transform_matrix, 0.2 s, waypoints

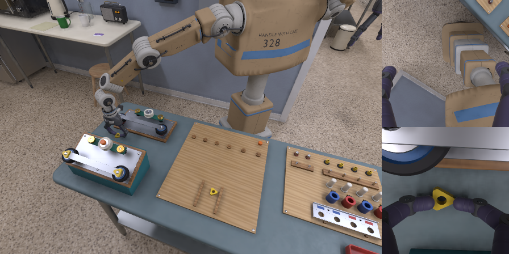R -28 -760 885, 0 0 -100, 67 74 0, 21, tips 0 -21 130, 0 17 131. L 282 200 1341, 0 0 -100, 0 -100 0, 126, tips 0 75 146, 0 -74 147. Base. Camera 753 -684 1653, -65 26 -71, 37 93 0
right matrix: -0.745 0.667 0.000 -0.028 0.667 0.745 0.000 -0.760 0.000 -0.001 -1.000 0.885; gripper: 0.021; thumb: 0.000 -0.021 0.130; index: 0.000 0.017 0.131
left matrix: 1.000 0.001 -0.002 0.282 0.001 -1.000 0.000 0.200 -0.002 0.000 -1.000 1.341; gripper: 0.126; thumb: 0.000 0.075 0.146; index: 0.000 -0.074 0.147
base: 0.000 0.000 0.000

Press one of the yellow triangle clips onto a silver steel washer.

right matrix: -0.745 0.667 0.000 -0.028 0.667 0.745 0.000 -0.761 0.000 0.000 -1.000 0.888; gripper: 0.006; thumb: 0.000 -0.017 0.129; index: 0.000 0.011 0.129
left matrix: 1.000 0.001 -0.001 0.282 0.001 -1.000 0.000 0.200 -0.001 0.000 -1.000 1.341
